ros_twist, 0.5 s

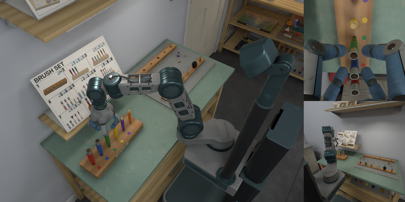R 496 349 213, 1 0 -100, -73 69 0, 44, tips 0 -32 157, 31 0 157, 0 32 158, -31 0 157. Base. Camera -86 751 1184, 39 -52 -76, -80 -60 0

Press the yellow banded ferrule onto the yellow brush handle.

twist: {linear: {x: -0.047, y: -0.151, z: 0.008}, angular: {x: -0.01, y: 0.01, z: -0.30}}
gripper: {position: 0.045}
thumb: {thumb_x: 0.000, thumb_y: 0.000, thumb_z: 0.000}
index: {index_x: 0.000, index_y: 0.000, index_z: 0.000}
middle: {middle_x: 0.000, middle_y: 0.000, middle_z: 0.000}
ring: {ring_x: 0.000, ring_y: 0.000, ring_z: 0.000}
cmd_vel: {linear: {x: 0.000, y: 0.000}, angular: {z: 0.000}}
